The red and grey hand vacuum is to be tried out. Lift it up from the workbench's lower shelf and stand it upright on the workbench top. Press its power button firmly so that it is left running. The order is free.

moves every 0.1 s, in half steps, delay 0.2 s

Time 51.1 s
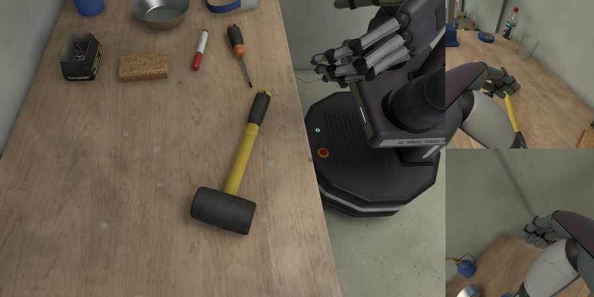C559 R542562485420540455450498586114t515476637i521609641m504609641r487610636l472611618e684575513 L538571343424554535539496592114t515524637i521391641m504391641r487390636l472389618e680567359

hold
L501500499500502497500
L501502496497506494500
L503504494496514487500
L503508492495524480500
L506514492495532474500
L509518492493536470500
L513522496495538469500
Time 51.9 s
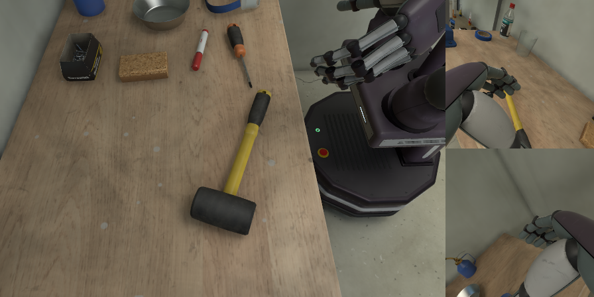C559 R542562485420540455450498586114t515476637i521609641m504609641r487610636l472611618e684575513 L538571343429559539545495589114t515524637i521391641m504391641r487390636l472389618e678568355

L517526497496538467500
L523534503500538466500
L528540509502538465500
L538554519507538465500
L551566532514534466500
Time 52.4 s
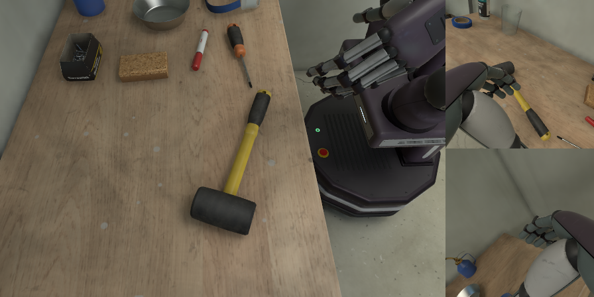C559 R542562485420540455450498586114t515476637i521609641m504609641r487610636l472611618e684575513 L542577342455573552564486576114t515524637i521391641m504391640r487390636l472389618e671568346

L563582544522526468500
L573592554527516473500
L577600562533506479500
L580604564537494483500e581538491
L579610566537486486500e591544498
